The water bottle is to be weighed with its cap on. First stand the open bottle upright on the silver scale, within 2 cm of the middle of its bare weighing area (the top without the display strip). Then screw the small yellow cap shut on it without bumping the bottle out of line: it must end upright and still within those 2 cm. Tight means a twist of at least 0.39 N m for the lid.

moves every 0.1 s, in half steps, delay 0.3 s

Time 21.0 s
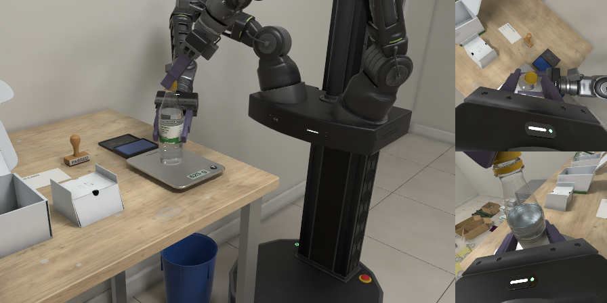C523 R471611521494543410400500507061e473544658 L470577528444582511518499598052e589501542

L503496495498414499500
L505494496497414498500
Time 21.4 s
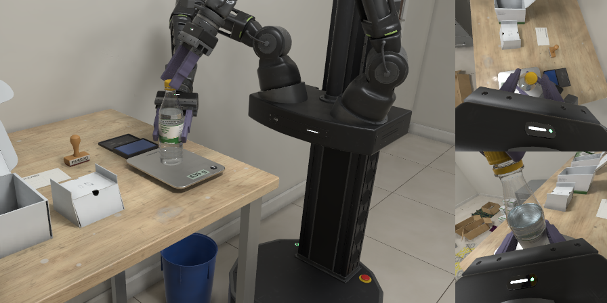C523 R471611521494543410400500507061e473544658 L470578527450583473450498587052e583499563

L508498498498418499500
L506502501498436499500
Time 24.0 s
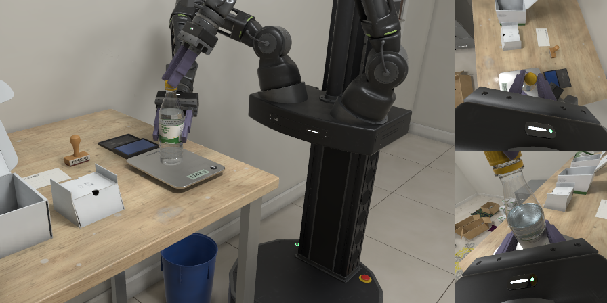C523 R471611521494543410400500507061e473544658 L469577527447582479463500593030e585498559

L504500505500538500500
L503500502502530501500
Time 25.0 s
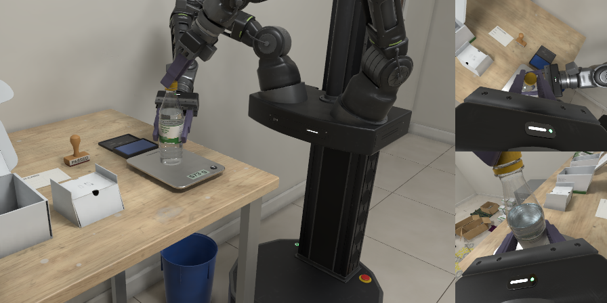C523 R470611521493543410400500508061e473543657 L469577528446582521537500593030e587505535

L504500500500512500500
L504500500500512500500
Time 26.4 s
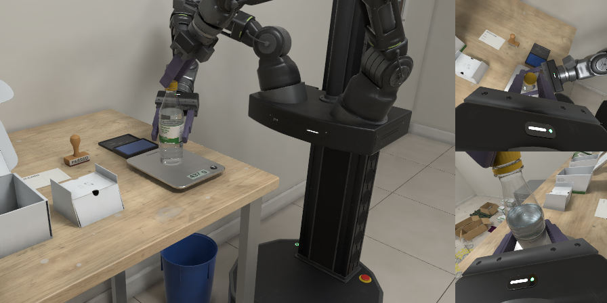C523 R470611521492543410400500509071e473543658 L470577529450582528550500587036e585508532

hold
R503496506 L505494499
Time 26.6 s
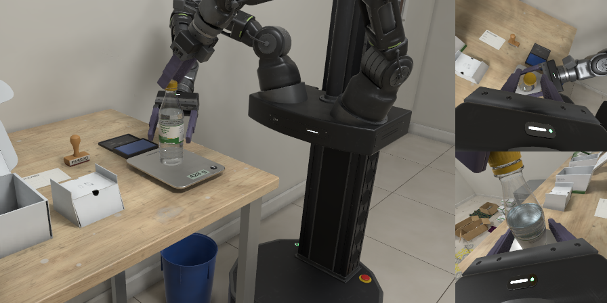C523 R470611521492543410400500509085e473543657 L470577529450582528549500587050e585508532

R504490521 L514480492
R506480538 L526464487
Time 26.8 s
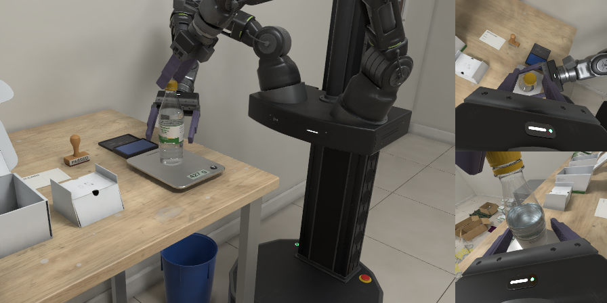C523 R470611521492543410400500509096e473543657 L470577529450582528549500587058e585508532

R509470556 L535448483
R510466566 L538442483
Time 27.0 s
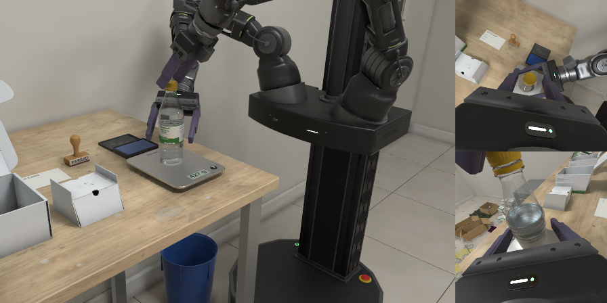C523 R470611522492543410400500509096e474543658 L470577529449582528549500587058e585508532

R511466569 L536444482
R509466565 L531454483
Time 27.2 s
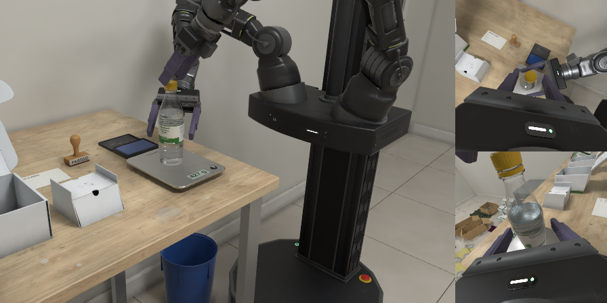C523 R471610524492543410400500509096e476541662 L471575528449582528549501587058e587506532

R508470558 L523464488
R507476548 L516476493
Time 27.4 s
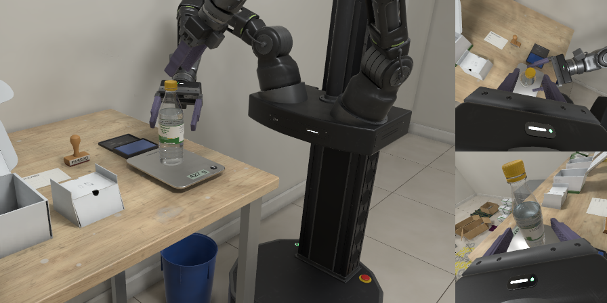C523 R471606533492543410400500509096e481538669 L476567525449582528549501587058e591505532

R507480536 L509488496
R504486525
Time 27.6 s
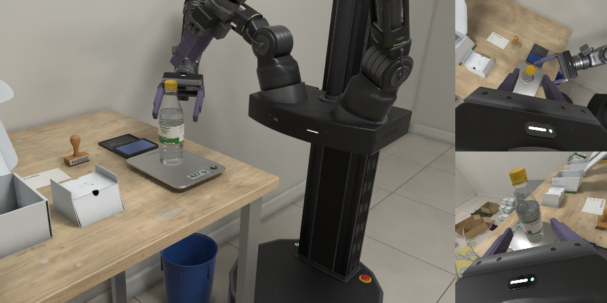C523 R472602540492544410400500509096e487535677 L479562523449581528549501587058e594504533

R505492512
L502498501
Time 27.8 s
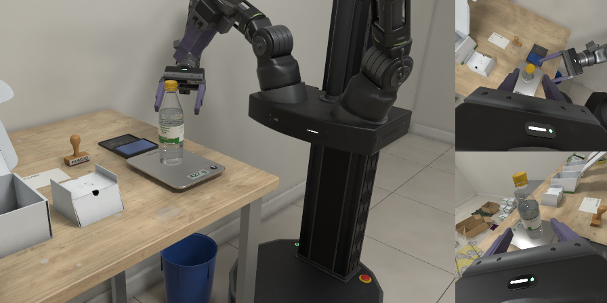C523 R473600546492544410400500509096e493534682 L481559522449582528549501587058e595503533

R503498499
hold
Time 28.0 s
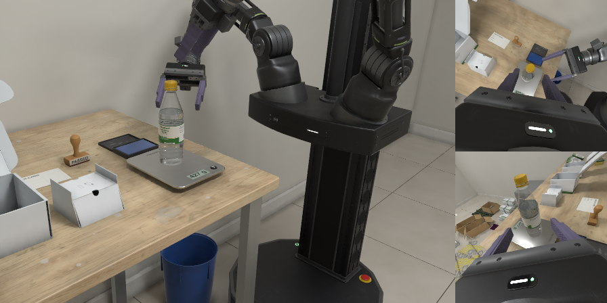C523 R473598549492544410400500509096e496534685 L481559522449582528549500587058e595503533

hold
hold
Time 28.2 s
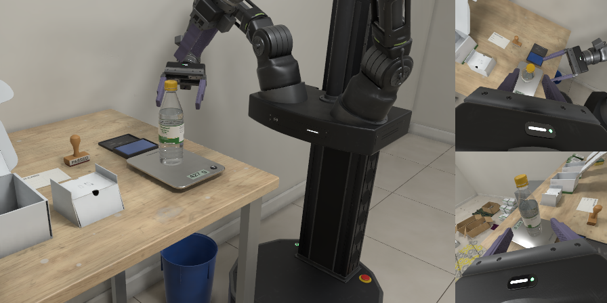C523 R473598549492543410400500509096e496534686 L481559522449582528549500587058e595503533

hold
hold
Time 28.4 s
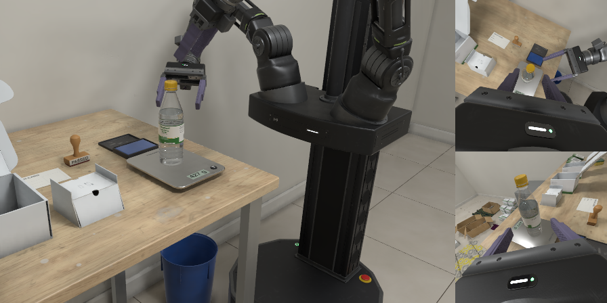C523 R473598549492543410400500509096e496534686 L481559522450582528549500587058e595503533

hold
hold
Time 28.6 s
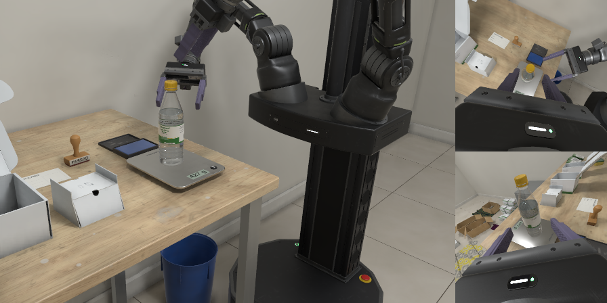C523 R473598549492543410400500509096e496534686 L481559522449582528549501587058e595503533

hold
hold
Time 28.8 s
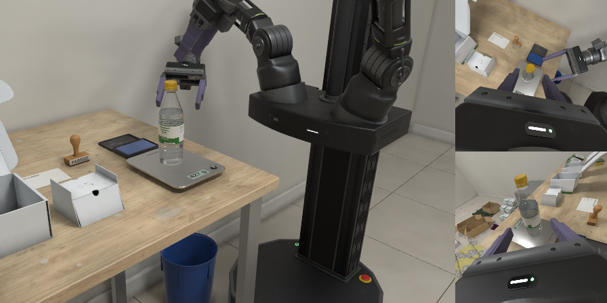C523 R473598549492543410400500509096e496534686 L481559522449582528549500587058e595503533

hold
hold
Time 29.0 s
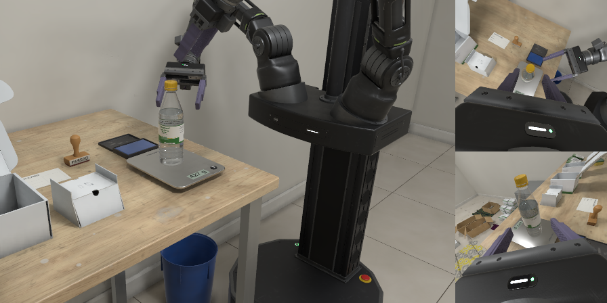C523 R473598549492543410400500509096e496534686 L481559522449582528549500587058e595503533

done
